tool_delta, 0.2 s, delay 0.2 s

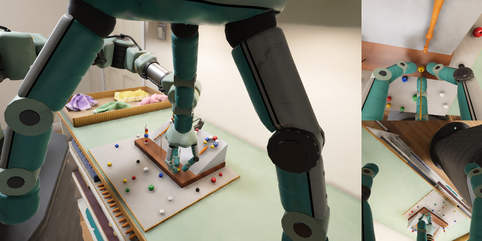R -3 88 115, 0 100 0, -79 0 62, 142, tips 0 -82 147, 71 41 147, -71 41 147. L 22 398 545, 0 100 0, 98 0 -20, 20, tips 0 18 146, 16 -10 146, -16 -9 146. Base. Camera 448, 3 41 91, 100 -7 0

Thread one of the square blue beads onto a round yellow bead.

R500500500 L500500477497500473501t500500500i500500500m500500500 B500500500
